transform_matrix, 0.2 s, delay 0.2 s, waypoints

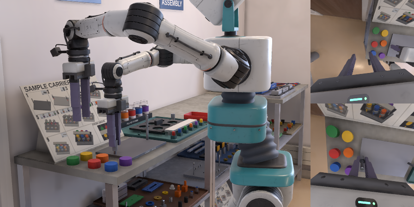R 471 82 55, 0 0 -100, -26 -97 0, 19. L 494 290 197, 0 0 -100, 0 -100 0, 53. Base. Camera -61 1422 446, 27 -95 -17, -96 -27 -2
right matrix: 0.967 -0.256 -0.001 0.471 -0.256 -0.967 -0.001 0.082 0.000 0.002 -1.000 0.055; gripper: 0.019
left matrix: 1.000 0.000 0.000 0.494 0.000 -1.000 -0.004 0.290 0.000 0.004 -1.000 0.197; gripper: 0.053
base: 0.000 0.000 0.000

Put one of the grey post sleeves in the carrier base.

right matrix: 0.967 -0.255 0.005 0.471 -0.255 -0.967 -0.001 0.082 0.005 0.000 -1.000 0.040; gripper: 0.000
left matrix: 1.000 0.001 -0.001 0.495 0.001 -1.000 -0.003 0.289 -0.001 0.003 -1.000 0.198
